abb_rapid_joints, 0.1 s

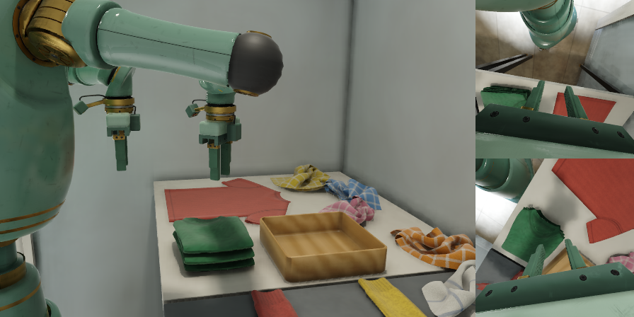R joints 59 75 -68 126 107 -101 164, 350 -338 962, 0 0 -100, 99 12 0, 40. L joints 81 -11 -94 101 112 -111 99, 261 -123 972, 0 0 -100, 75 66 0, 40. Torso joints 380. Base. Camera -428 -866 1222, 83 51 -24, 53 -85 1
T_ROB_R: MoveAbsJ [59.1,75.4,-68.5,125.6,106.8,-101.3,163.7], vmax, fine, tool0;
T_ROB_R: g_MoveTo 39.9;
T_ROB_L: MoveAbsJ [80.7,-10.7,-94.4,100.9,111.9,-110.9,99.5], vmax, fine, tool0;
T_ROB_L: g_MoveTo 39.8;
Set_torso [379.7];
Set_base [0.0,0.0,0.0];

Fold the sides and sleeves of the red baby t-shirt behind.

T_ROB_R: MoveAbsJ [59.1,75.4,-68.5,125.7,106.8,-101.4,163.7], vmax, fine, tool0;
T_ROB_L: MoveAbsJ [80.7,-10.7,-94.4,101.0,111.9,-110.9,99.5], vmax, fine, tool0;
Set_base [25.3,-14.5,0.5];
